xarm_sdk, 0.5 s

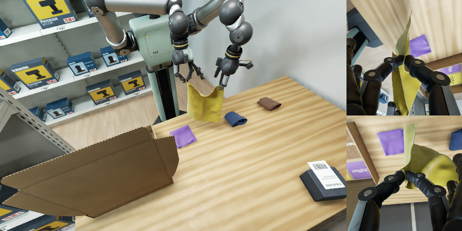R 504 -8 362, 14 -1 -99, 5 100 -1, 0, tips 0 -7 145, 23 78 145, 0 6 148, -23 78 145. L 590 137 328, -9 -16 -98, 87 -50 0, 0, tips 0 8 146, 23 -77 145, 0 -5 148, -23 -77 145. Base. Camera 1082 -229 805, -65 15 -74, 35 93 -12
right.set_servo_cartesian([503.6, -8.3, 362.5, -179.7, 8.2, 176.9])
right.set_gripper_position(0)
right.move_thumb(0.0, -6.7, 145.4)
right.move_index(23.0, 77.9, 144.8)
right.move_middle(0.0, 5.8, 147.6)
right.move_ring(-23.0, 77.7, 145.2)
left.set_servo_cartesian([590.5, 136.8, 328.3, -179.9, 10.6, 60.3])
left.set_gripper_position(0)
left.move_thumb(0.0, 7.9, 146.3)
left.move_index(23.0, -77.3, 145.4)
left.move_middle(0.0, -5.1, 148.1)
left.move_ring(-23.0, -77.3, 145.4)
base.move(0.0, 0.0, 0.0)

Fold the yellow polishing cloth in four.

right.set_servo_cartesian([482.1, -4.1, 352.4, -180.0, 6.0, 177.8])
right.move_thumb(0.0, 5.9, 140.1)
right.move_index(23.0, 77.8, 144.5)
right.move_middle(0.0, -13.2, 138.0)
right.move_ring(-23.0, 78.3, 144.8)
left.set_servo_cartesian([605.6, 120.3, 334.3, -180.1, 4.7, 46.4])
left.set_gripper_position(4)
left.move_thumb(0.0, -6.0, 139.8)
left.move_index(23.0, -77.3, 145.5)
left.move_middle(0.0, 15.0, 137.7)
left.move_ring(-23.0, -77.3, 145.5)
base.move(0.1, 0.1, 0.0)
